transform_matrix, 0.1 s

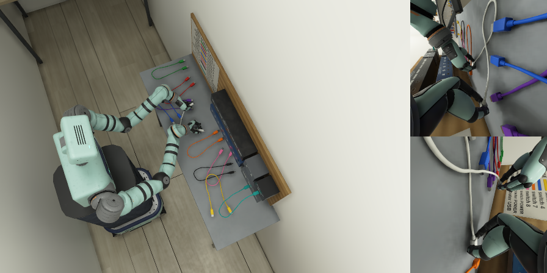R 620 57 861, 56 -44 -70, 62 79 0, 7, tips 12 25 105, 13 53 106, 5 36 63. L 626 216 890, 70 10 -71, -14 99 0, 2, tips 13 -29 104, 14 -48 106, 5 -38 53. Base. Camera 328 -560 2576, 16 31 -94, 91 -42 2
right matrix: -0.554 0.619 0.556 0.620 0.434 0.785 -0.442 0.057 -0.710 -0.003 -0.704 0.861; gripper: 0.007; thumb: 0.012 0.025 0.105; index: 0.013 0.053 0.106; middle: 0.005 0.036 0.063
left matrix: -0.698 -0.141 0.702 0.626 -0.099 0.990 0.100 0.216 -0.709 0.000 -0.705 0.890; gripper: 0.002; thumb: 0.013 -0.029 0.104; index: 0.014 -0.048 0.106; middle: 0.005 -0.038 0.053
base: 0.000 0.000 0.000

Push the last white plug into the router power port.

right matrix: -0.555 0.620 0.555 0.619 0.435 0.785 -0.442 0.056 -0.709 -0.004 -0.705 0.859; gripper: 0.000; thumb: 0.012 0.030 0.105; index: 0.014 0.046 0.106; middle: 0.005 0.037 0.063
left matrix: -0.698 -0.141 0.702 0.626 -0.099 0.990 0.099 0.216 -0.709 0.000 -0.705 0.889; gripper: 0.000; thumb: 0.014 -0.040 0.100; index: 0.015 -0.037 0.101; middle: 0.005 -0.037 0.053
